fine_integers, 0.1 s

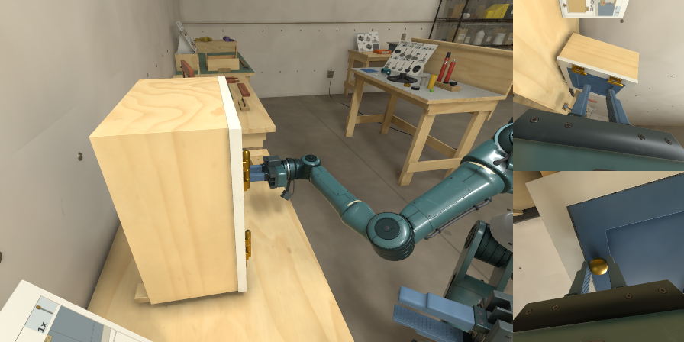R 259 -793 158, 71 -70 -1, 70 71 1, 29. L 486 -343 243, 8 -99 -10, 5 -10 99, 30. Base. Camera 753 -391 570, -69 -49 -53, -58 82 0
25925,-79285,15803,6165,14894,-5952,2932,48624,-34253,24297,16689,1057,295,3036,0,0,0

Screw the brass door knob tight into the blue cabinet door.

25983,-79326,15982,9453,12716,-2180,2550,48622,-34229,24316,16676,1045,286,3036,-7,-4,0
